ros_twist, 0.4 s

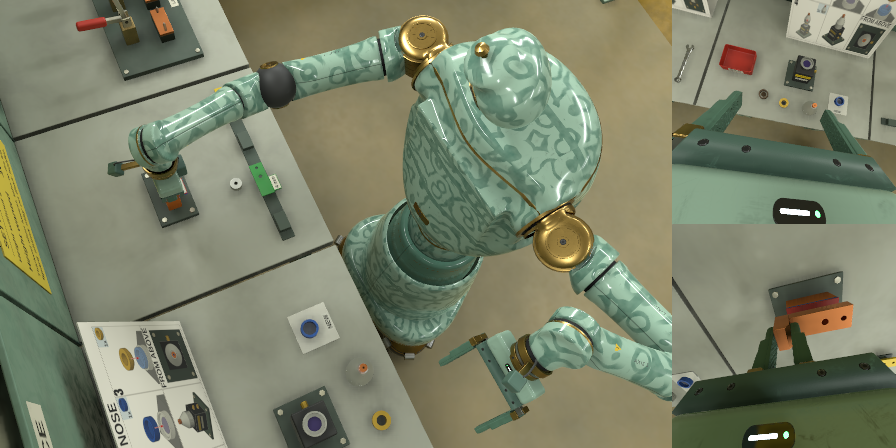R 644 -285 127, 1 0 -100, -9 -100 0, 20. L 383 371 327, 65 -2 -76, -8 -100 -4, 110. Base. Camera 727 308 1376, -27 -27 -93, -86 50 11

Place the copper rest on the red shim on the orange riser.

right_twist: {linear: {x: -0.002, y: 0.000, z: -0.016}, angular: {x: 0.00, y: 0.00, z: 0.00}}
right_gripper: {position: 0.008}
left_twist: {linear: {x: 0.000, y: 0.000, z: 0.000}, angular: {x: 0.00, y: 0.00, z: 0.00}}
left_gripper: {position: 0.110}
cmd_vel: {linear: {x: 0.000, y: 0.000}, angular: {z: 0.000}}
